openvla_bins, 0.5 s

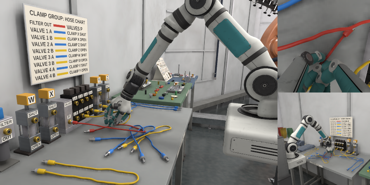R -132 154 997, -47 87 16, -33 -35 88, 14, tips 0 -9 146, -20 7 93, 16 21 146, -1 10 146, 12 4 124. Base. Camera 393, 1 -98 -22

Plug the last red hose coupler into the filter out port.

128 128 128 128 128 128 0 128 128 128 128 128 128 128 128 128 128 128 128 128 128 128 128 128 128
